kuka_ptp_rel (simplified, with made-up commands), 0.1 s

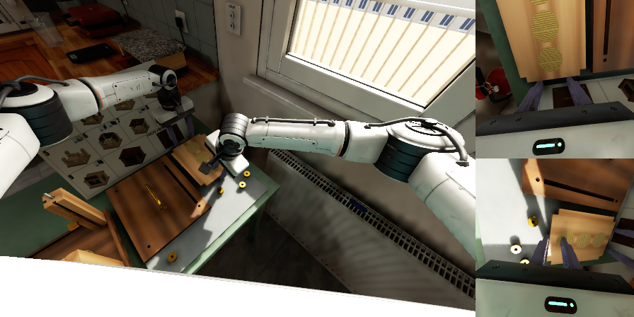R joints 76 5 -96 85 66 -66 125, 470 104 33, 21 25 -95, 62 72 32, 32. L joints 82 26 -101 47 -85 74 -109, 609 269 21, -1 -1 -100, -76 65 0, 61. Torso joints 401. Base. Head 6 53. Camera 144 7 542, 60 6 -80, 10 -99 0

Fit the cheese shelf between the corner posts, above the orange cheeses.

R: PTP_REL {A1 0.01, A2 -0.14, A3 0.06, A4 -0.28, A5 0.09, A6 0.00, A7 -0.17}
R: GRIP(30.9)
